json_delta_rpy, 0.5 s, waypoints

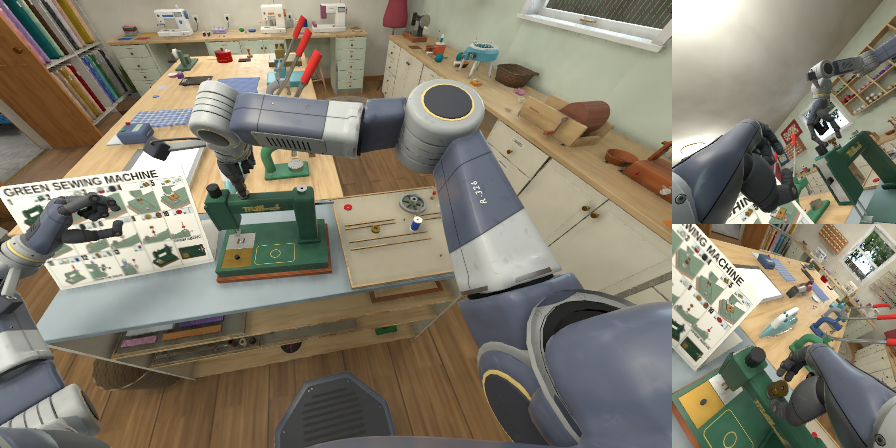R 566 131 271, 0 0 -100, 96 27 0, 35, tips 15 22 125, 24 71 126, 7 72 125, -10 40 66, -21 39 60. L 515 364 272, 46 -79 -41, -23 34 -91, 12, tips 17 -28 106, 17 -66 108, 6 -43 74, -10 -40 66, -21 -39 59. Base. Head -11 50. Camera 110 -13 625, 63 -13 -77, -20 -98 0

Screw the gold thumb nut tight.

{"right": {"position": {"x": 0.6, "y": 0.4, "z": 1.1}, "rotation": {"roll": 0.1, "pitch": 0.1, "yaw": 32.5}, "thumb": {"thumb_x": 0.4, "thumb_y": -0.2, "thumb_z": 0.0}, "index": {"index_x": 0.0, "index_y": 0.1, "index_z": 0.0}, "middle": {"middle_x": 0.0, "middle_y": 0.1, "middle_z": 0.0}, "ring": {"ring_x": 0.0, "ring_y": 0.0, "ring_z": 0.1}, "little": {"little_x": 0.2, "little_y": 0.1, "little_z": -0.4}}, "left": {"position": {"x": -0.1, "y": -0.1, "z": 0.1}, "thumb": {"thumb_x": -0.4, "thumb_y": 0.1, "thumb_z": 0.0}, "index": {"index_x": 0.0, "index_y": 0.1, "index_z": -0.1}, "middle": {"middle_x": 0.0, "middle_y": -0.5, "middle_z": -0.7}, "ring": {"ring_x": 0.0, "ring_y": 0.0, "ring_z": 0.1}, "little": {"little_x": 0.2, "little_y": 0.0, "little_z": -0.6}}}
